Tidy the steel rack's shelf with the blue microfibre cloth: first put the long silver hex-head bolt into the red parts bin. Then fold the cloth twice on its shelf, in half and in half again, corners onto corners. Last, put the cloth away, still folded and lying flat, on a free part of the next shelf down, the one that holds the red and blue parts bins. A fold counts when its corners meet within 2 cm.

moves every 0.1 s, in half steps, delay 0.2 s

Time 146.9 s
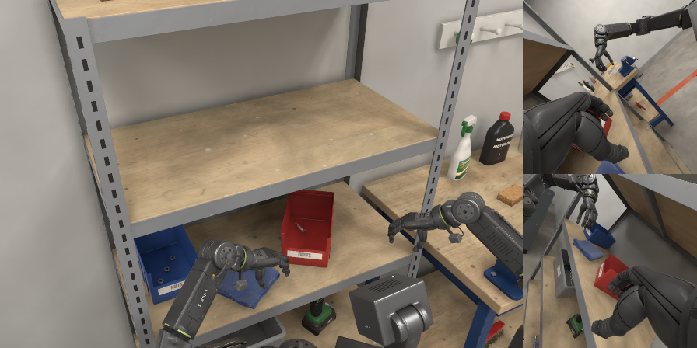C534 R594723497480598508409479537053t512506604i517572605m503572605r490572602l477574592e667722439 L507729472527595515415531457053t513493605i518428605m504428606r489427602l477429593e447732401

L502498499500502500500
Ll500499500
hold
hold
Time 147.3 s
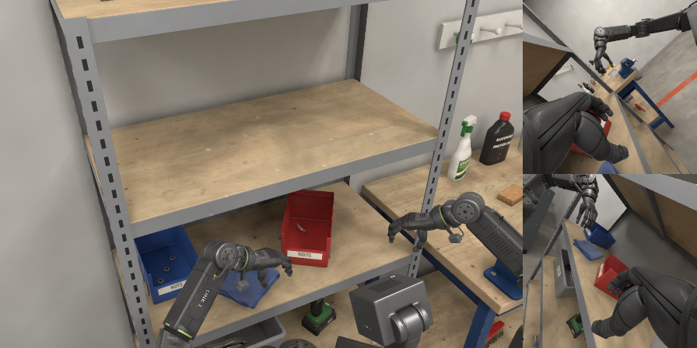C534 R594722497480598508409479537053t512506604i517572605m503572605r490572602l477574592e667722439 L508729472528595514415531458053t513493605i518428605m504428606r489427602l478430593e447732402

Ll499498499
Ll499498499
hold
Ll500499500
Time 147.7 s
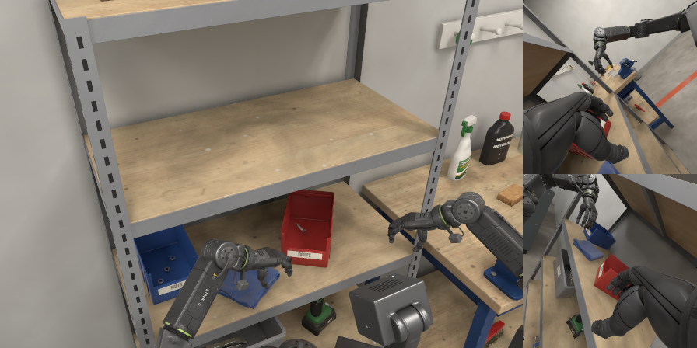C534 R594722497480598508409479537053t512506604i517572605m503572605r490572602l477574592e667722439 L508729472528595514415531458053t513493605i518428605m504428606r489427602l478429593e447732402

hold
hold
Ll500498499
Ll499498499
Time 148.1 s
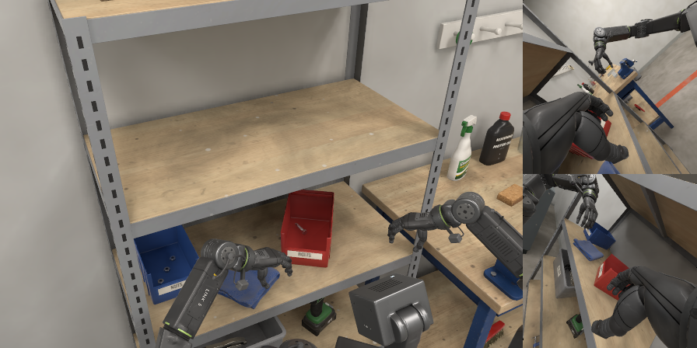C534 R594722497480598508409479537053t512506604i517572605m503572605r490572602l477574592e667722439 L508729472528595514415531458053t513493605i518428605m504428606r489427602l478429593e447732402

hold
Ll500499500
hold
hold
Ll499498499
Ll499498499
hold
Ll500499500
hold
hold
Ll500498499
Ll500498499
hold
Ll500499500
hold
hold
Ll499498499
Ll499498499
hold
Ll500499500
done
